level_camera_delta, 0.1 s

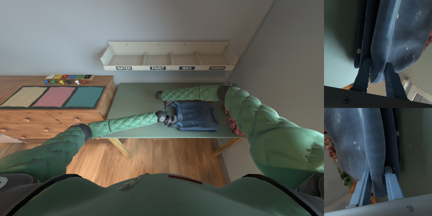R 148 797 643, 77 64 1, -64 77 0, 24. L 146 800 434, 76 65 0, 65 -76 1, 24. Base. Head 0 52. Camera 1620, 0 79 61, 100 0 0

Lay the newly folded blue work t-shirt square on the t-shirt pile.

R499500500500500501504 L498500499 B500500500
